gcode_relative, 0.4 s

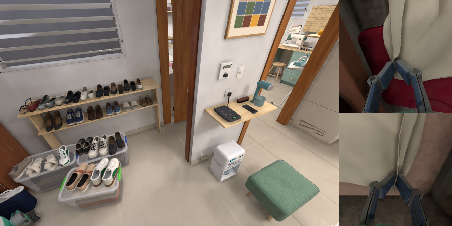R 563 4 101, 18 -11 -98, 85 -49 21, 3. L 764 302 146, 23 -13 -96, -84 48 -26, 3. Base. Camera -1232 -587 1030, 50 -64 -58, -80 -59 -3

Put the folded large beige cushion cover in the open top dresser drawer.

T1 G91 G1 X0.0 Y0.0 Z0.0 A0.0 B0.0 C0.0 S17.7
T2 G91 G1 X0.0 Y0.0 Z0.0 A-0.1 B0.1 C0.0 S18.1
